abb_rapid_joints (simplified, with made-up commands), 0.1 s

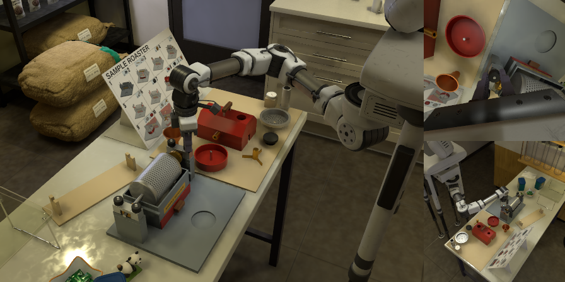R joints 29 96 -79 105 -81 98 -147, 681 198 147, 0 1 -100, -70 72 1, 24. Torso joints 685. Base. Camera 73 991 947, 43 -66 -62, -84 -55 0
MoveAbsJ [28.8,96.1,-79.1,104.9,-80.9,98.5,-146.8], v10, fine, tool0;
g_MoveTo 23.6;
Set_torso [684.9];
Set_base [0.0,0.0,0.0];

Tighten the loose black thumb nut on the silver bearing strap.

MoveAbsJ [29.3,97.7,-80.3,105.1,-79.9,96.8,-120.0], v80, fine, tool0;
g_MoveTo 0.0;
Set_base [0.2,0.0,0.0];
